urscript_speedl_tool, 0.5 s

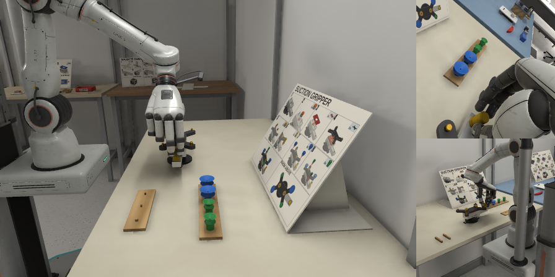R -107 312 851, -1 100 0, 9 0 -100, 19, tips 21 46 176, 34 87 178, 9 86 178, -14 57 94, -30 56 84. Base. Camera 1253, -1 31 95, 100 2 0

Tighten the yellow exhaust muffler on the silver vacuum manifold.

speedl(in_tool([0.002, 0.002, 0.000, 0.01, 0.01, 0.97]), a=5)
rq_move(255)
set_thumb([0.005, 0.036, -0.014])
set_index([-0.004, -0.010, -0.006])
set_middle([0.000, -0.010, -0.009])
set_ring([0.000, 0.000, -0.007])
set_little([0.001, 0.001, -0.008])
set_base([0.000, 0.000, 0.000])
